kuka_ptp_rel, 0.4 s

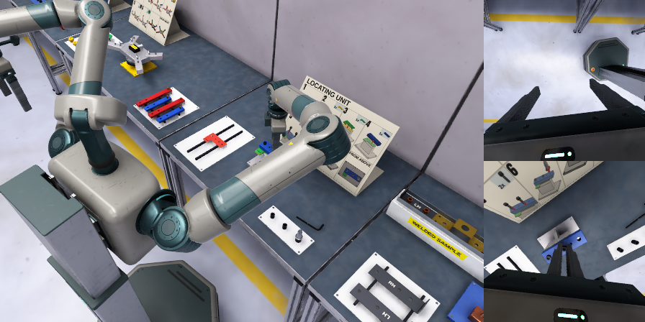R joints 122 31 -122 101 -66 72 109, 609 -170 128, 1 0 -100, -77 -63 -1, 11. L joints 128 20 49 122 47 90 25, 78 571 315, 0 0 -100, 0 -100 0, 128. Torso joints 630. Base. Camera -199 -664 1069, 53 43 -73, 63 -78 0

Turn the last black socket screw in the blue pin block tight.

R: PTP_REL {A1 4.34, A2 -3.19, A3 -7.49, A4 -0.16, A5 5.31, A6 -5.28, A7 45.56}
R: GRIP(0.0)
L: PTP_REL {A1 -0.10, A2 -0.01, A3 0.09, A4 0.04, A5 0.07, A6 -0.01, A7 0.04}
